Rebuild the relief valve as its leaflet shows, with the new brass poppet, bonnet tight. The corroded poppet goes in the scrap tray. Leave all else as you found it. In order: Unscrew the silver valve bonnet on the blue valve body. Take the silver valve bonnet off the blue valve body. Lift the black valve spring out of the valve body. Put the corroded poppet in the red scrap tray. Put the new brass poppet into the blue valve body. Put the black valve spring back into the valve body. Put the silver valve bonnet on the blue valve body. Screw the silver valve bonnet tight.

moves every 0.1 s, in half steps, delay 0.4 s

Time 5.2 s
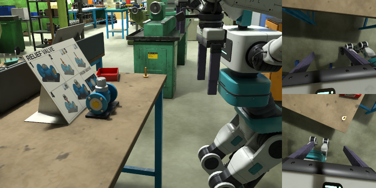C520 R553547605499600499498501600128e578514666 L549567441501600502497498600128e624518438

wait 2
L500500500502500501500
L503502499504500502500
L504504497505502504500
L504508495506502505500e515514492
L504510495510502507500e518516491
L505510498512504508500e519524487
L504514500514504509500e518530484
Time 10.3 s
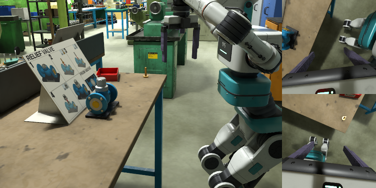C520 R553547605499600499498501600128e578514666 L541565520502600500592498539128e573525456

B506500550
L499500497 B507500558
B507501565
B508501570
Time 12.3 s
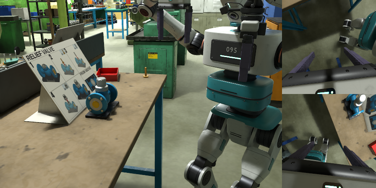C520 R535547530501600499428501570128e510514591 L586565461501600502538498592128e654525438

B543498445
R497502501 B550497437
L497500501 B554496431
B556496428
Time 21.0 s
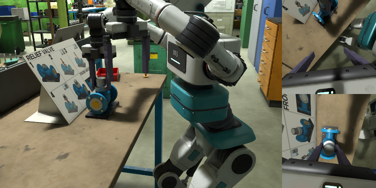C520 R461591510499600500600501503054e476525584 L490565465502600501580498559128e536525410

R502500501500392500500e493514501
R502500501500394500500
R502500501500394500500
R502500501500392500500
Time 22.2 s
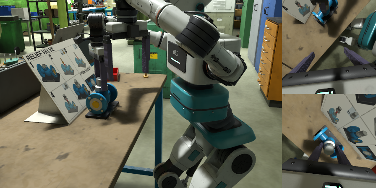C520 R460591511500600499446501584054e472535584 L490565465502600501580498559128e536525410

R500500500498508499500
R499500502498536499500
R500500500500566500500
R500500500500588500500
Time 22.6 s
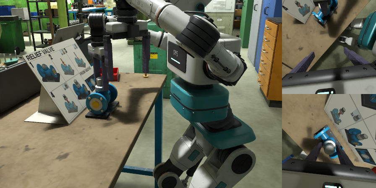C520 R461591511500600499445501584064e472535583 L490565465502600501580498559128e536525410

R498500499500602500500
R498500499500606500500e509478500
R501500498500606500500
R500500500500606500500
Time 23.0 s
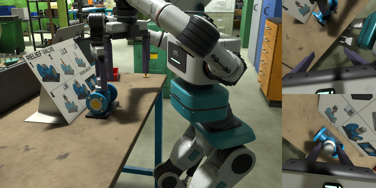C520 R461591511500600499478501597064e473534584 L490565465502600501580498559128e536525410

R499500502498606499500
R500500500498606499500e510478502
R500500500500608500500
R499498497500608500500
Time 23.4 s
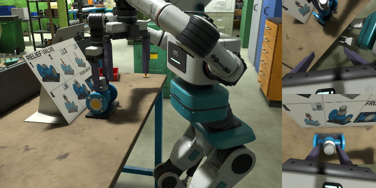C520 R461591510499600500555501584064e474530584 L490565465502600501580498559128e536525410

R498500499500606500500
R500500500500606500500
R502500501500606500500e514474498
R500500500500606500500
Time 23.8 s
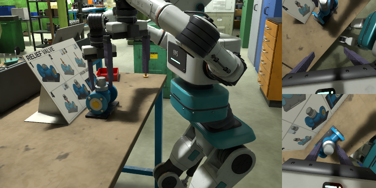C520 R461591509499600501600501507064e476525583 L490565465502600501580498559128e536525410

R500500500500606500500
R500500500500606500500
R500500500500606500500e520472494
R500500500500606500500
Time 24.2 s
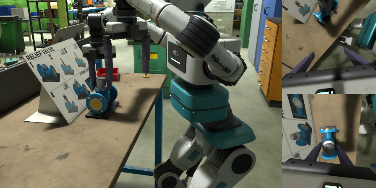C520 R460591509500600501574501433064e479520583 L490565465502600501580498559128e536525410

R500498500500606500500
R500498500500606500500
R500500500500606500500
R500500500500606500500
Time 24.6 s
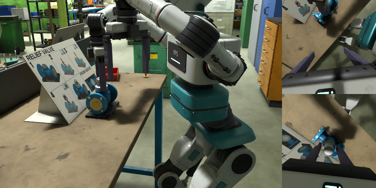C520 R459591510501600501502501400064e483515581 L490565465502600501580498559128e536525410

R502500501500604500500e527470484
R502500501500586500500
R500498500500562500460
R497500501500532500460
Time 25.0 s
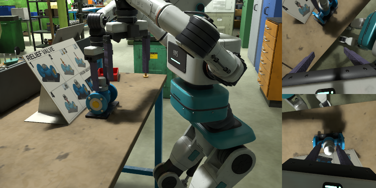C520 R459591510501600500429501430064e487510579 L490565465502600501580498559128e536525410

R500500500500510500460
R500500500500500500460
R502500501500498500490
R502500501500500500490
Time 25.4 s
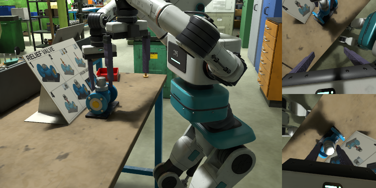C520 R459591511501600499405501470064e491506577 L490565465502600501580498559128e536525410

R502500501500500500490
hold
hold
hold
hold
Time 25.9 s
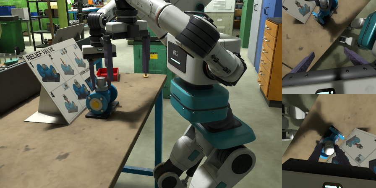C520 R459591511501600499404501472052e491505577 L490565465502600501580498559128e536525410

R502500501502466501500
R502500501502430501500
R502500501500408500500
R502500501500396500500
R500500500500392500500
R500500500500392500500
R500500500501392498500e481524509
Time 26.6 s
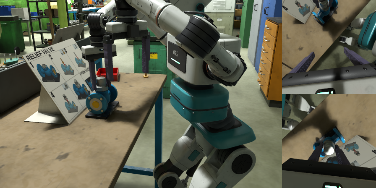C520 R459591511501600500425501434052e488509579 L490565465502600501580498559128e536525410

R500500500501394498500
R500500500500394500500
R500500500500392500500
R500500500500392500500
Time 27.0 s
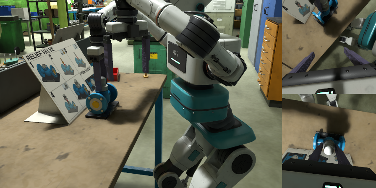C520 R459591510500600501497501400052e483514582 L490565465502600501580498559128e536525410

R500500500500394500500e488520503
R500500500500394500500
R500500500500392500500
R500500500500392500500
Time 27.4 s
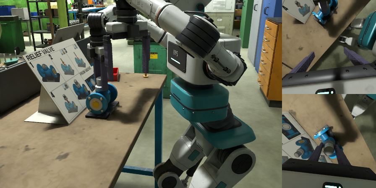C520 R460591509499600501571501430052e479520583 L490565465502600501580498559128e536525410

R500500500502394501500
R500500500502394501500e493516497
R500500500500392500500
R500500500500392500500
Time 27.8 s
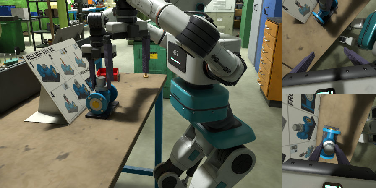C520 R461590510499600500599501514052e476525584 L490565465502600501580498559128e536525410

R500500500500394500500
R500500500500394500500e494514499
R501500498500392500500
R501500498500394500500
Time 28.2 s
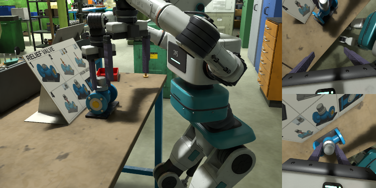C520 R461590510499600499558501581052e474530584 L490565465502600501580498559128e536525410

R501500498500398500500
R501500498500416500500
R501500498500438500514
R501500498500466500512
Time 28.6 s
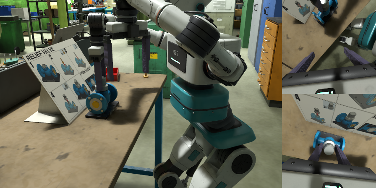C520 R461590511500600499482501598052e473534583 L490565465502600501580498559128e536525410

hold
hold
R499500502500508500500
R499500502500536500500e505488504
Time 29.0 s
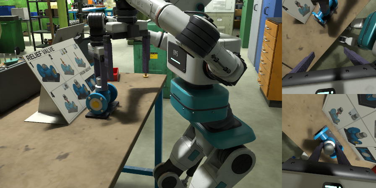C520 R461590511500600499445501584066e472536583 L490565465502600501580498559128e536525410

R500500500500566500500
R500500500500588500500
R500500500500602500500
R500500500500606500500
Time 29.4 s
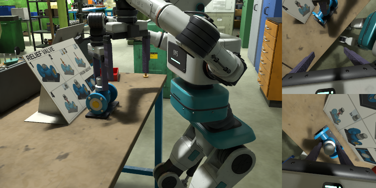C520 R461590511500600499462501593064e472535583 L490565465502600501580498559128e536525410

R500500500498606499500e509478504
R500500500498606499500
R501498503500606500500
R502500501500606500500
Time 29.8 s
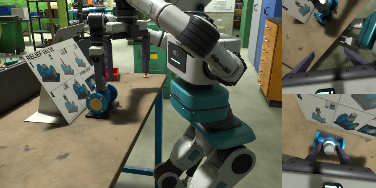C520 R461590510499600499537501593064e473532583 L490565465502600501580498559128e536525410

R500500500500608500500
R500500500500608500500e512476499
R500500500500606500500
R500500500500606500500
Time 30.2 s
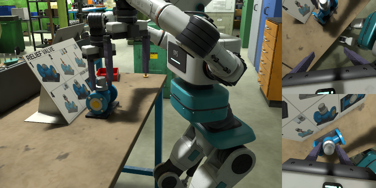C520 R461590510499600500588501547064e475528584 L490565465502600501580498559128e536525410

R500500500500606500500
R500500500499606502500e516474499
R500500500500606500500
R500498500500606500500
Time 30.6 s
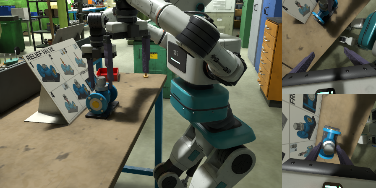C520 R460590510499600501591501458064e478523583 L490565465502600501580498559128e536525410

R500498500500606500500
R500500500500606500500e520472494
R500500500500606500500
R500500500500606500500
